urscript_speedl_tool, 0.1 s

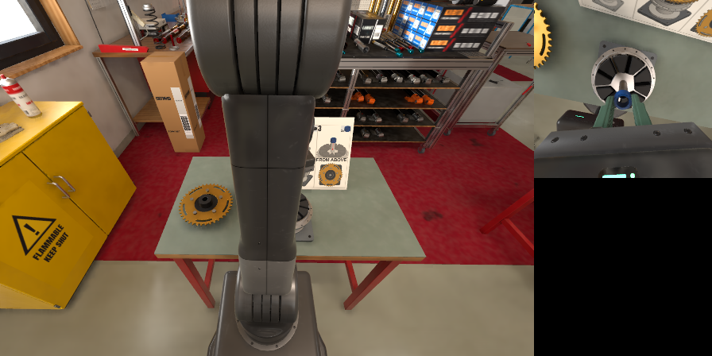R 77 501 462, 0 100 0, 95 0 30, 28. Base. Head 0 45. Camera 693, 0 71 71, 100 0 0

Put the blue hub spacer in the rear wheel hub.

speedl(in_tool([-0.005, 0.004, 0.021, 0.00, 0.00, 0.00]), a=5)
rq_move(213)
set_base([0.000, 0.000, 0.00])
set_head([0.00, 0.00])
